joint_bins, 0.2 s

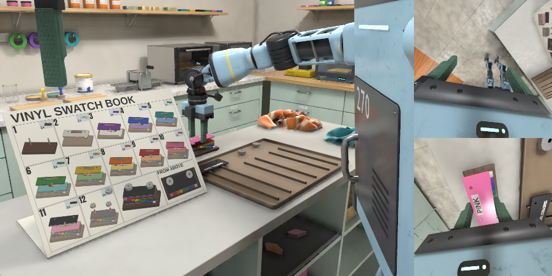R joints 89 57 -105 47 -78 71 -67, 488 -597 56, 0 0 -100, -83 56 0, 47. L joints -26 143 37 92 132 -81 30, 451 301 385, 0 0 -100, 0 -100 0, 110. Torso joints 518. Base. Camera 230 571 434, 18 -94 -30, -98 -19 0

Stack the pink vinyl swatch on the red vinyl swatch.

125 127 128 126 129 126 127 86 128 128 128 128 128 128 128 255 128 128 128 128
